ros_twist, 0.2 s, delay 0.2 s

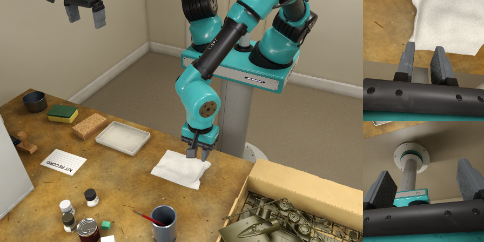R 621 -295 377, 0 0 -100, 0 -100 0, 94. L 689 133 72, -1 0 -100, 5 -100 0, 27. Camera 1291 421 729, -68 -39 -63, -49 87 -1

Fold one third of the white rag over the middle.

right_twist: {linear: {x: 0.000, y: 0.000, z: 0.000}, angular: {x: 0.00, y: 0.00, z: 0.00}}
right_gripper: {position: 0.094}
left_twist: {linear: {x: 0.000, y: 0.000, z: 0.000}, angular: {x: 0.00, y: 0.00, z: 0.00}}
left_gripper: {position: 0.027}
